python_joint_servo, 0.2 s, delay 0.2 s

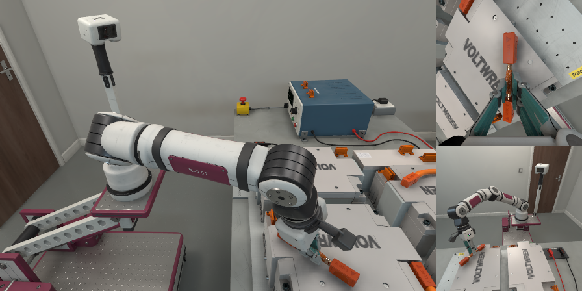R joints -114 -57 -118 54 -31 76 -160, 881 -395 1018, 31 19 -93, -61 -71 -35, 9. Torso joints 330. Camera 739 -722 1476, -9 84 -53, 100 6 -6
arm.servo_j([-1.996, -0.997, -2.066, 0.950, -0.535, 1.333, -2.799])
arm.gripper.move(0.009)
torso.move(0.330)

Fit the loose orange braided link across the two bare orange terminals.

arm.servo_j([-1.915, -0.832, -2.055, 1.210, -0.489, 1.175, -2.508])
arm.gripper.move(0.000)
